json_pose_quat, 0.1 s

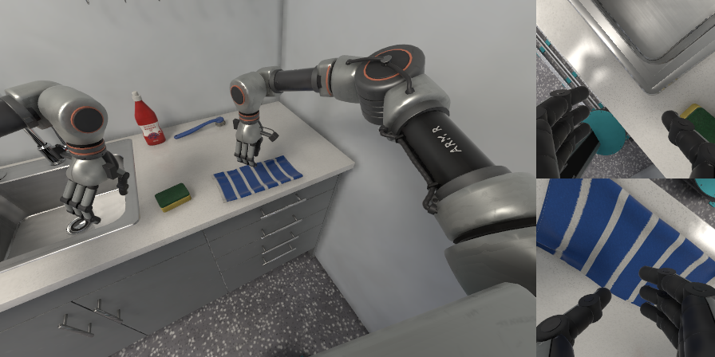R 690 -124 222, 4 -1 -100, -74 67 -4, 30, tips 0 -25 145, 23 23 147, 0 23 147, -23 23 146. L 558 278 269, -6 25 -97, 82 -54 -19, 80, tips 0 50 145, 23 -48 146, 0 -48 147, -23 -47 146. Base. Camera 129 -22 683, 68 -19 -71, -27 -96 0
{"right": {"position": [0.690, -0.124, 0.222], "rotation": [0.017, -0.404, 0.915, -0.014], "gripper": 0.030, "thumb": [0.000, -0.025, 0.145], "index": [0.023, 0.023, 0.147], "middle": [0.000, 0.023, 0.147], "ring": [-0.023, 0.023, 0.146]}, "left": {"position": [0.558, 0.278, 0.269], "rotation": [0.124, -0.877, -0.464, -0.034], "gripper": 0.080, "thumb": [0.000, 0.050, 0.145], "index": [0.023, -0.048, 0.146], "middle": [0.000, -0.048, 0.147], "ring": [-0.023, -0.047, 0.146]}, "base": [0.000, 0.000, 0.000]}

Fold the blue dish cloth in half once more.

{"right": {"position": [0.683, -0.099, 0.221], "rotation": [0.012, -0.327, 0.945, -0.013]}, "left": {"position": [0.538, 0.332, 0.279], "rotation": [0.150, -0.908, -0.390, -0.038]}}
